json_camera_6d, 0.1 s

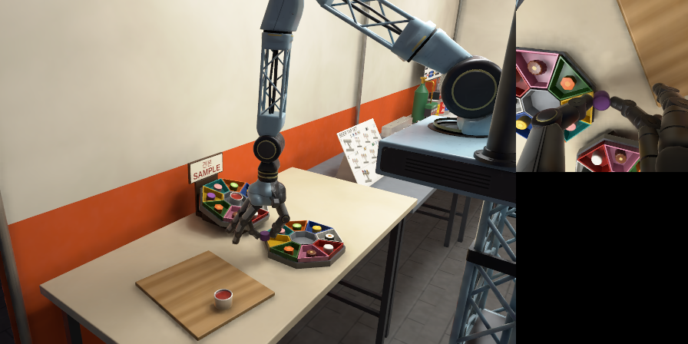R 21 186 1310, -4 94 34, -98 3 -20, 26, tips 0 -27 176, 30 94 176, 0 23 177, -30 106 171. Camera 717, 1 -94 -34
{"arm": {"position": [0.021, 0.186, 1.310], "rotation": [0.193, 0.340, -0.920, -0.980, 0.026, -0.196], "gripper": 0.026, "thumb": [0.000, -0.027, 0.176], "index": [0.030, 0.094, 0.176], "middle": [0.000, 0.023, 0.177], "ring": [-0.030, 0.106, 0.171]}}

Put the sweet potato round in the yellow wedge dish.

{"arm": {"position": [0.045, 0.174, 1.340], "rotation": [0.159, 0.342, -0.926, -0.986, 0.014, -0.164], "gripper": 0.012, "thumb": [0.000, -0.020, 0.174], "index": [0.030, 0.094, 0.176], "middle": [0.000, 0.012, 0.174], "ring": [-0.030, 0.108, 0.170]}}
